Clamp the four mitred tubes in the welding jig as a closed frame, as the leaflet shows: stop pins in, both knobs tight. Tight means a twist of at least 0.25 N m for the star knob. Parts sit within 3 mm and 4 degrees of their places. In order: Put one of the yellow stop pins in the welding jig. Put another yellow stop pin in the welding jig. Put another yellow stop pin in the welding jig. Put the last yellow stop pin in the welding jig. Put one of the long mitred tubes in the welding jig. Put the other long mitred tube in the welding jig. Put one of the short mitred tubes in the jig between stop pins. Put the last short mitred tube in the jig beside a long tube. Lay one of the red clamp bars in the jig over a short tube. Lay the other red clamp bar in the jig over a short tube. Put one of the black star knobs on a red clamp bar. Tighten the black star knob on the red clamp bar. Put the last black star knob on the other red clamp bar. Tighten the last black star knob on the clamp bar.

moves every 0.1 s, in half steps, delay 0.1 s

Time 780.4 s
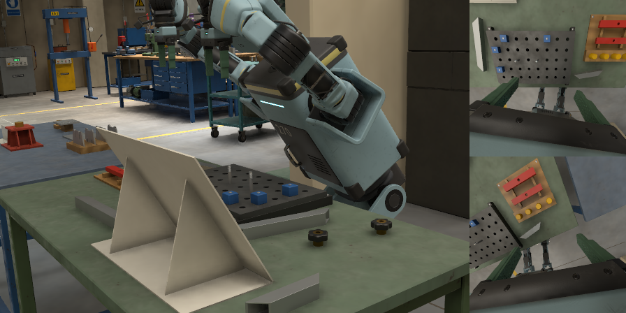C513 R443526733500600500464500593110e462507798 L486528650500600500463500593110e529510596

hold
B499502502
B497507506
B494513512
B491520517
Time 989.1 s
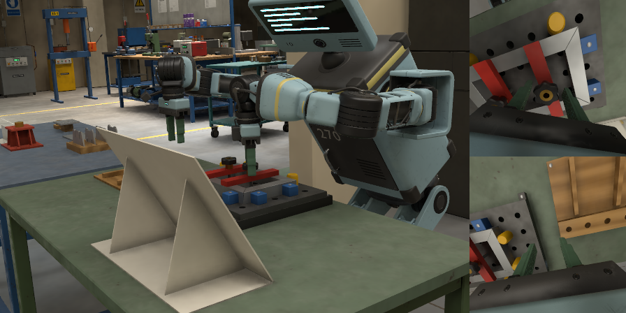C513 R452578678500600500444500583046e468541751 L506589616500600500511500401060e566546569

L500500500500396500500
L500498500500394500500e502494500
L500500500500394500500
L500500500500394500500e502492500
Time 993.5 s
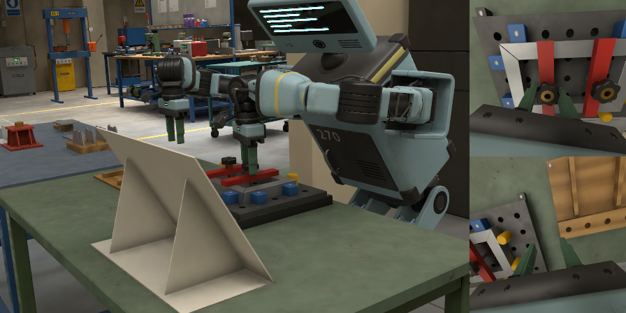C513 R452578678500600500444500583046e468542751 L506589616500600500468500595039e567540570

L506500499500606502500
L506500497500606502500
L506500497502606502500
L506500497502606502500e505506495
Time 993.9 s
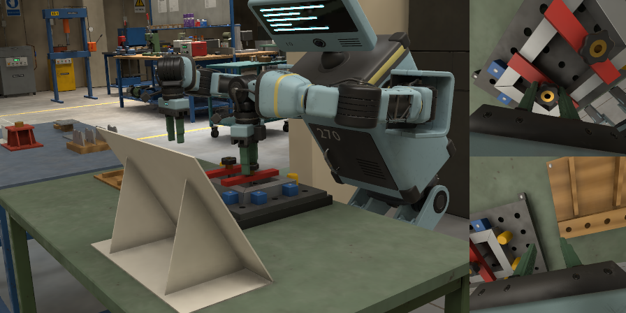C513 R452578678500600500444500583046e468541751 L506589617500600500553500585039e566542570

L505500495502606502500
L505500495502606502500
L503500495502606502500e505504495
L503500493502606500500
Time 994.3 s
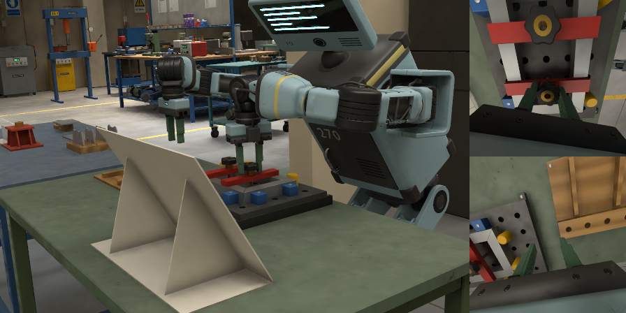C513 R452578678500600500444500583046e468541751 L506589617500600500595500531039e566544570

L503500493502604500500
L503500493502606500500
L501500494502604500500e505506495
L501500494502606500500
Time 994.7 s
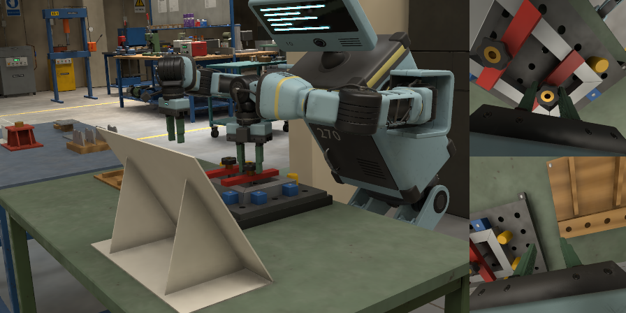C513 R452578678500600500444500583046e468541751 L506589617500600500584500445039e566545570

L501500496500604500500
L499500496500602500500e502504498
L499500496502586500500
L499500496502564500500
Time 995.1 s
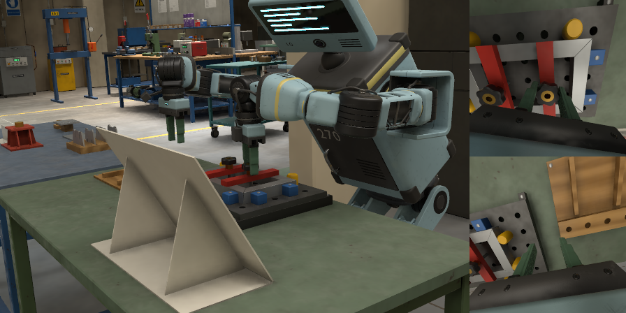C513 R452578678500600500444500583046e468541751 L506589617500600500530500405039e566546569

L499500496500536500500
hold
hold
L500500498502500500521
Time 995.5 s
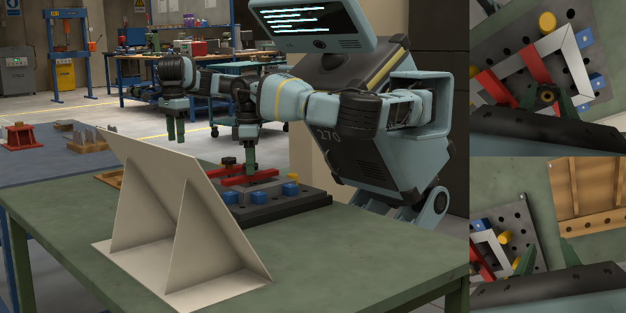C513 R452578678500600500444500583046e468542751 L506589616500600500490500401039e566547569

hold
L500500498500498500500
hold
L500500500500494500500
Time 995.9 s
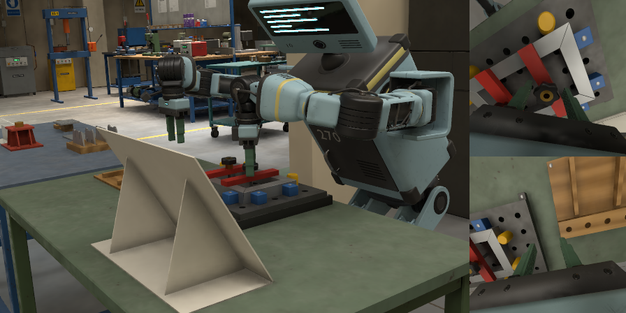C513 R452578678500600500444500583046e468542751 L506589616500600501490501401060e567547569

L500500502500472500500
L500500502500444500500e502492500
L498500502500418500500
L498500500500402500500
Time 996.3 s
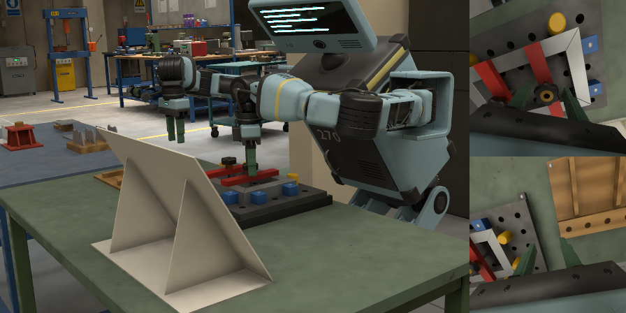C513 R452578678500600500444500583046e468541751 L506589616500600500505500400060e567546569

L500502500500396500500e500494500
L500500498500394500500
L500498498500394500500
L500498500502394500500e502492500
